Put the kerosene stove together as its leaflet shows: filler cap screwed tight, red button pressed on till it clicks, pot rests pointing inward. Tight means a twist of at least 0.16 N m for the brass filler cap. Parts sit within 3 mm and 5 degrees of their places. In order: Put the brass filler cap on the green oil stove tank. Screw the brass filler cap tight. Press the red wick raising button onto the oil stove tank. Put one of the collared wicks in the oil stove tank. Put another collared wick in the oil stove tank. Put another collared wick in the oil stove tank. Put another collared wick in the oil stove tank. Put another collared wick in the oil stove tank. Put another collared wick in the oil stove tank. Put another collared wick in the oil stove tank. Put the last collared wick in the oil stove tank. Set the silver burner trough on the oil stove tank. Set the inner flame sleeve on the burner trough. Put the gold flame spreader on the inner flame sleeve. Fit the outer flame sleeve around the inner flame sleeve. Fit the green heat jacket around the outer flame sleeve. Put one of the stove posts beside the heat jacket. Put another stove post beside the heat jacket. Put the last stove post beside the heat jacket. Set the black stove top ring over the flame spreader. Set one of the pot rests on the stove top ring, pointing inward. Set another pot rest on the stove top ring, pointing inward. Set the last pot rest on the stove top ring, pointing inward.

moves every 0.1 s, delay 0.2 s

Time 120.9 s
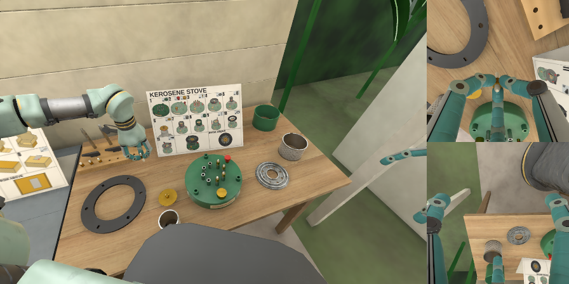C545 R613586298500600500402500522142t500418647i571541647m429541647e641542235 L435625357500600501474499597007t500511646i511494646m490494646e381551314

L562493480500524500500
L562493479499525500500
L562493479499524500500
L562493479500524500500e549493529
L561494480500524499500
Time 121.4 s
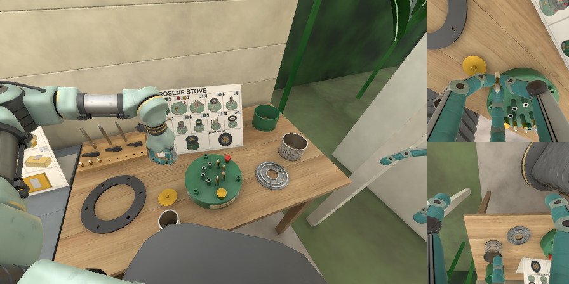C545 R613586298500600500402500522142t500418647i571541647m429541647e641542235 L462623349500600500510500599007t500511646i511494646m490494646e397550326

L560496480500524499500
L558499481500523499500
L550505483500520500500
L540510486500516500500
L525514491500511500500
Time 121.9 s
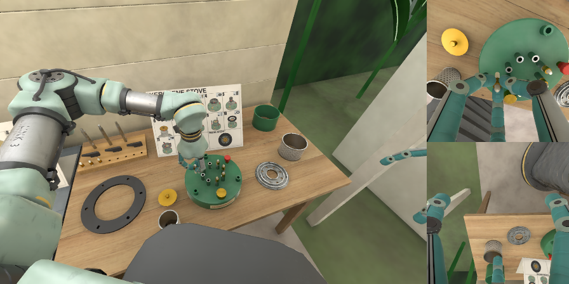C545 R613586298500600500402500522142t500418647i571541647m429541647e640542235 L487622340500600500543500590007t500511646i511494646m490494646e418549336

L512515495
L503510497500502499500
hold
L499501499
hold
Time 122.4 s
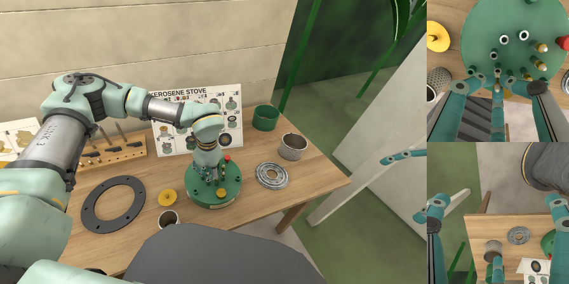C545 R613586298500600500402500522142t500418647i571541647m429541647e640542235 L494628338500600500552500585007t500511646i511494646m490494646e425552338

Li488506493
hold
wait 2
L497499499
hold
hold
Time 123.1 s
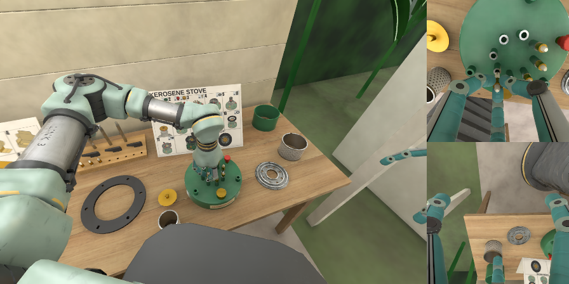C545 R613586298500600500402500522142t500418647i571541647m429541647e640542235 L494628338500600500552500586007t500511646i511494646m490494646e425552338

hold
L499499500
hold
L500500500
L500500500
hold
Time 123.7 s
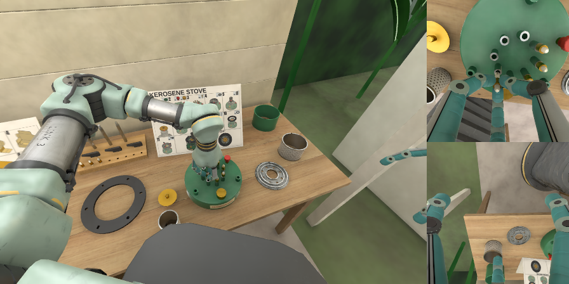C545 R613586298500600500402500522142t500418647i571541647m429541647e640542235 L494628338500600500552500586007t500511646i511494646m490494646e425552338

L499501500
L499503499
L499504499
L499504499
L499504499
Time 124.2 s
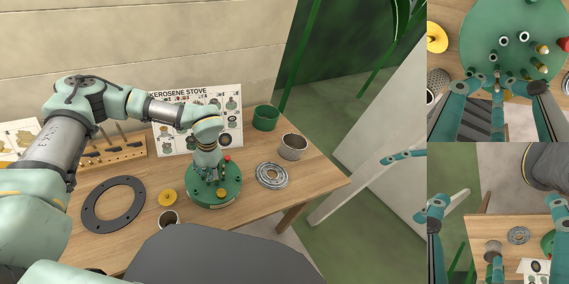C545 R613586298500600500402500522142t500418647i571541647m429541647e640542235 L494629338500600500552500586007t500511646i511494646m490494646e425553338

L499505499
L499505499
L499505499
L499505499
L499505499
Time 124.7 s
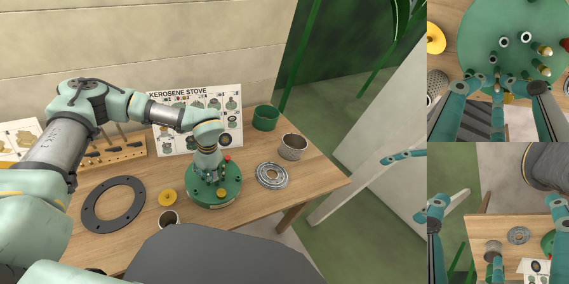C545 R613586298500600500402500522142t500418647i571541647m429541647e640542235 L494632338500600500552500586007t500511646i511494646m490494646e426555338

L498505499
L498505499
L498506499
L499505499
L499503499
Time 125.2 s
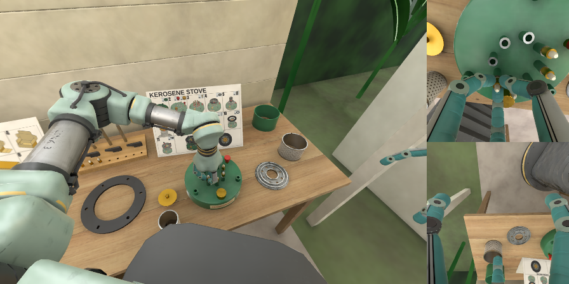C545 R613586298500600500402500522142t500418647i571541647m429541647e640542235 L494634338500600500552500586007t500511646i511494646m490494646e426557338

L499501499i488505494m511508493
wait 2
Lt500495498i494503497m506504497
L499499499t500499500i500501500m501500500
Lt500502500i501499500m499499500
L499498499t500503500i502499500m498499500
Lt500504499i503498499m497498499
L499496499t500505500i504498500m496498500
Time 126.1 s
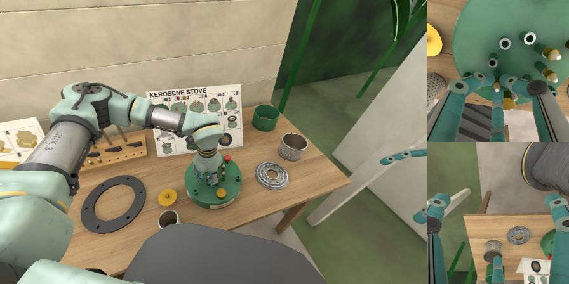C545 R613586298500600500402500522142t500418647i571541647m429541647e640542235 L494635338500600500552500586011t500513646i513493646m488493646e426557338

L499489499
L499481499t500503501
L497471500500499500500
L493466501500498500500t500503500i502498500m497498500
L481470504500494500500t500503500
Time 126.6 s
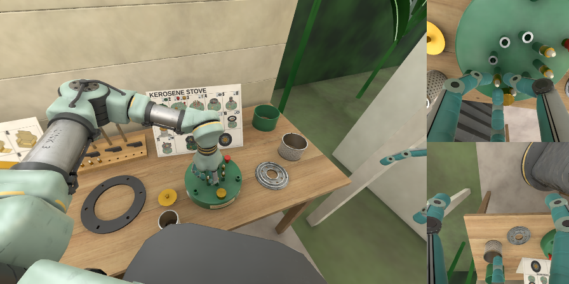C545 R613586298500600500402500522142t500418647i571541647m429541647e640542235 L494630338500600500552500586020t500518647i516491646m484491646e425554338

L467479507500489500500
L450490512500482500500
L438497515500478500500
L430501517500475500500
L427502517500474500500
